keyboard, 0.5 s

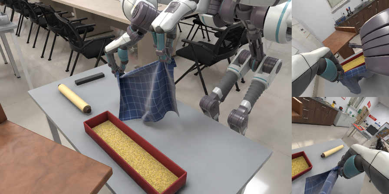R -117 413 823, 0 100 0, -92 0 39, 0, tips 20 51 153, 31 64 155, 5 61 155. L 54 280 663, 0 100 0, 70 -1 71, 0, tips 19 -49 154, 29 -63 155, 5 -60 154. Base. Camera 1363, -1 55 84, 100 2 0

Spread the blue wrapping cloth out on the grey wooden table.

R> d6 f4 s3 L> a3 f5 s9
